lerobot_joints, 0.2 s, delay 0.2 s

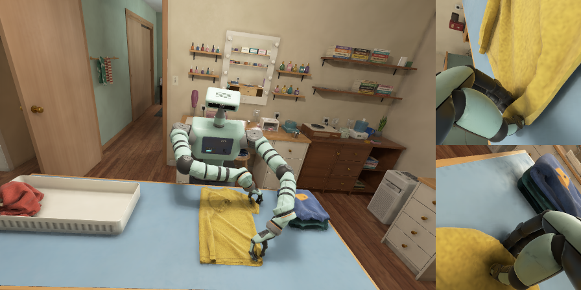R joints 97 13 -80 86 97 -54 13, 394 207 812, 0 0 -100, -7 100 0, 17, tips 13 26 103, 18 56 105, 4 56 105. L joints 80 41 -58 54 118 -58 -62, 718 145 813, 42 3 -91, -8 100 -1, 8, tips 13 -31 103, 17 -49 104, 4 -53 104. Torso joints 158. Base. Camera 1224 -138 1514, -91 12 -41, 8 99 11
{"right_j1.pos": 96.6, "right_j2.pos": 12.8, "right_j3.pos": -80.2, "right_j4.pos": 85.9, "right_j5.pos": 96.5, "right_j6.pos": -53.8, "right_j7.pos": 13.0, "right_grip.pos": 21, "right_thumb_x.pos": 12.6, "right_thumb_y.pos": 25.9, "right_thumb_z.pos": 103.4, "right_index_x.pos": 17.6, "right_index_y.pos": 55.8, "right_index_z.pos": 105.2, "right_middle_x.pos": 3.6, "right_middle_y.pos": 55.9, "right_middle_z.pos": 105.3, "left_j1.pos": 80.4, "left_j2.pos": 41.3, "left_j3.pos": -58.3, "left_j4.pos": 53.7, "left_j5.pos": 117.6, "left_j6.pos": -58.2, "left_j7.pos": -62.3, "left_grip.pos": 10, "left_thumb_x.pos": 13.4, "left_thumb_y.pos": -30.7, "left_thumb_z.pos": 102.9, "left_index_x.pos": 17.2, "left_index_y.pos": -49.4, "left_index_z.pos": 103.6, "left_middle_x.pos": 3.5, "left_middle_y.pos": -52.7, "left_middle_z.pos": 104.3, "t1.pos": 157.8, "forward.pos": 0.0, "left.pos": 0.0, "turn_left.pos": 0.0}

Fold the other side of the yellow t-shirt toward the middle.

{"right_j1.pos": 96.3, "right_j2.pos": 12.7, "right_j3.pos": -80.4, "right_j4.pos": 85.7, "right_j5.pos": 96.4, "right_j6.pos": -53.7, "right_j7.pos": 12.6, "right_grip.pos": 0, "right_thumb_x.pos": 14.2, "right_thumb_y.pos": 43.9, "right_thumb_z.pos": 98.6, "right_index_x.pos": 16.7, "right_index_y.pos": 42.6, "right_index_z.pos": 101.1, "right_middle_x.pos": 3.6, "right_middle_y.pos": 47.5, "right_middle_z.pos": 102.8, "left_j1.pos": 80.4, "left_j2.pos": 41.0, "left_j3.pos": -58.3, "left_j4.pos": 53.2, "left_j5.pos": 117.6, "left_j6.pos": -58.4, "left_j7.pos": -62.6, "left_grip.pos": 0, "left_thumb_x.pos": 14.4, "left_thumb_y.pos": -45.3, "left_thumb_z.pos": 97.7, "left_index_x.pos": 17.0, "left_index_y.pos": -40.8, "left_index_z.pos": 101.0, "left_middle_x.pos": 3.5, "left_middle_y.pos": -46.5, "left_middle_z.pos": 103.4, "t1.pos": 157.3, "forward.pos": -0.1, "left.pos": 0.0, "turn_left.pos": 0.0}
